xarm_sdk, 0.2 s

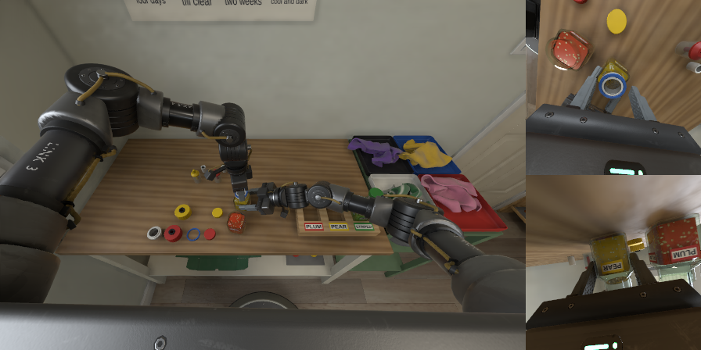R 503 76 47, 17 88 -44, -98 19 0, 58. L 507 88 108, 0 0 -100, 97 23 0, 59. Base. Camera 126 1 682, 62 1 -79, 2 -100 0
right.set_servo_cartesian([503.4, 75.7, 46.8, -179.7, 64.1, -100.7])
right.set_gripper_position(446)
left.set_servo_cartesian([506.6, 88.4, 108.0, -179.9, -0.1, 103.1])
left.set_gripper_position(455)
base.move(0.0, 0.0, 0.0)

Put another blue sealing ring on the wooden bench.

right.set_servo_cartesian([503.4, 75.6, 46.6, -179.7, 64.1, -100.6])
right.set_gripper_position(345)
left.set_servo_cartesian([506.7, 88.4, 105.7, -180.0, -0.1, 103.1])
base.move(0.1, 0.0, 0.0)
